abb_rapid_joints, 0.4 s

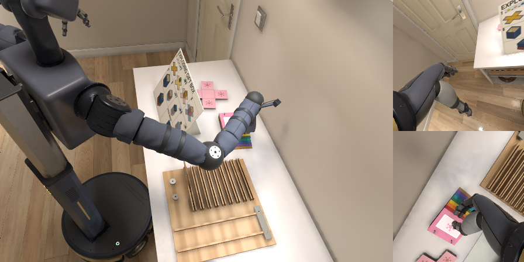R joints 50 54 -45 73 68 -85 140, 610 -415 100, 50 52 -69, -42 -56 -72, 13, tips 15 33 124, 24 61 125, 6 61 125, -10 40 65, -21 39 60. L joints 61 124 -41 142 101 -58 30, 317 374 342, 0 0 -100, -100 0 0, 96, tips 15 12 123, 21 -106 124, 4 -106 125, -13 -107 122, -28 -104 102. Torso joints 721. Base. Camera -168 -729 1002, 50 38 -78, 66 -75 6
T_ROB_R: MoveAbsJ [49.8,53.8,-44.6,73.4,68.4,-84.5,139.6], vmax, fine, tool0;
T_ROB_R: g_MoveTo 13.3;
T_ROB_R: Set_thumb [15.0,32.5,124.0];
T_ROB_R: Set_index [23.8,60.8,125.2];
T_ROB_R: Set_middle [5.8,60.8,125.3];
T_ROB_R: Set_ring [-9.7,40.3,65.2];
T_ROB_R: Set_little [-21.5,39.1,59.7];
T_ROB_L: MoveAbsJ [60.6,124.3,-40.8,142.1,101.2,-58.3,30.0], vmax, fine, tool0;
T_ROB_L: g_MoveTo 96.0;
T_ROB_L: Set_thumb [15.0,12.0,123.1];
T_ROB_L: Set_index [21.1,-105.6,124.2];
T_ROB_L: Set_middle [4.0,-106.2,125.3];
T_ROB_L: Set_ring [-12.6,-106.9,121.5];
T_ROB_L: Set_little [-28.1,-104.4,102.2];
Set_torso [721.0];
Set_base [0.0,0.0,0.0];

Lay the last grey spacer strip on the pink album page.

T_ROB_R: MoveAbsJ [52.0,53.3,-45.2,73.4,67.6,-88.0,140.2], vmax, fine, tool0;
T_ROB_R: g_MoveTo 13.5;
T_ROB_R: Set_thumb [15.0,32.9,124.0];
T_ROB_R: Set_ring [-9.7,40.3,65.4];
T_ROB_R: Set_little [-21.3,39.1,59.8];
Set_base [0.0,-0.2,0.0];
